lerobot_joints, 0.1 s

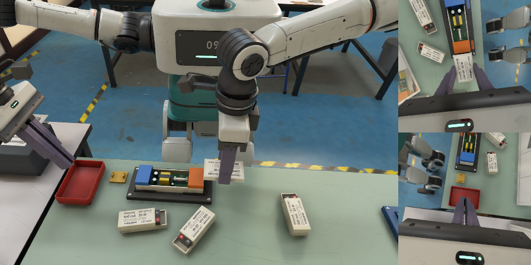R joints -33 111 40 99 -49 81 -67, 420 -323 902, 2 42 -91, 100 -4 0, 5. L joints 125 13 -111 92 -55 79 -24, 426 18 899, 0 -2 -100, -100 5 0, 49. Torso joints 205. Base. Camera 797 -36 1341, -73 0 -68, -2 100 2
{"right_j1.pos": -33.3, "right_j2.pos": 110.8, "right_j3.pos": 39.6, "right_j4.pos": 99.2, "right_j5.pos": -49.2, "right_j6.pos": 81.3, "right_j7.pos": -67.0, "right_grip.pos": 4, "left_j1.pos": 125.4, "left_j2.pos": 13.3, "left_j3.pos": -110.6, "left_j4.pos": 91.7, "left_j5.pos": -54.8, "left_j6.pos": 78.6, "left_j7.pos": -24.0, "left_grip.pos": 38, "t1.pos": 204.5, "forward.pos": 0.0, "left.pos": 0.0, "turn_left.pos": 0.0}

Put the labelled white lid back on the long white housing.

{"right_j1.pos": -33.4, "right_j2.pos": 110.8, "right_j3.pos": 39.6, "right_j4.pos": 99.2, "right_j5.pos": -49.2, "right_j6.pos": 81.3, "right_j7.pos": -67.0, "right_grip.pos": 0, "left_j1.pos": 123.6, "left_j2.pos": 6.3, "left_j3.pos": -108.3, "left_j4.pos": 85.8, "left_j5.pos": -54.3, "left_j6.pos": 77.7, "left_j7.pos": -21.7, "left_grip.pos": 31, "t1.pos": 204.6, "forward.pos": -0.2, "left.pos": 0.0, "turn_left.pos": 0.0}
